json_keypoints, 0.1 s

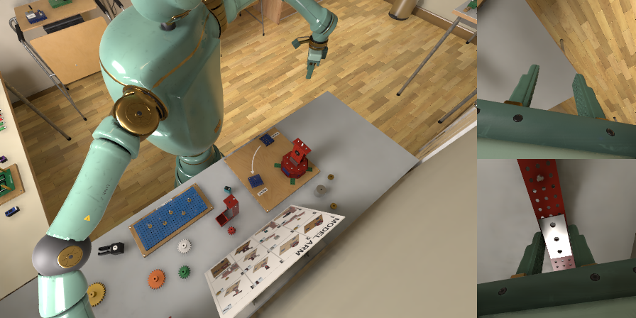R 197 -748 53, 0 0 -100, 87 -50 0, 33. L 423 379 232, 1 0 -100, -13 99 0, 47. Base. Camera 426 -491 913, -18 46 -87, 94 34 -1
{"right": {"points": [196.7, -747.5, 172.6, 173.7, -734.9, 52.6, 219.9, -761.2, 52.7]}, "left": {"points": [421.7, 379.0, 351.8, 418.1, 412.6, 231.8, 427.2, 346.0, 231.7]}, "base": [0.0, 0.0, 0.000]}

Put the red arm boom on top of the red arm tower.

{"right": {"points": [197.0, -747.9, 183.2, 178.1, -737.0, 63.2, 215.9, -758.6, 63.2]}, "left": {"points": [421.9, 379.2, 351.6, 418.3, 412.8, 231.6, 427.3, 346.1, 231.5]}, "base": [0.0, -0.1, 0.001]}
